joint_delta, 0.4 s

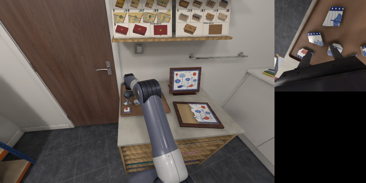R joints -13 59 47 0 74 -39, 656 143 877, 0 0 -100, 80 -60 0, 64. Torso joints 455. Base. Camera 27 146 1492, 77 -7 -63, -10 -100 0

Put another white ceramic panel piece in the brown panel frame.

R481530459501510519500 B500500500
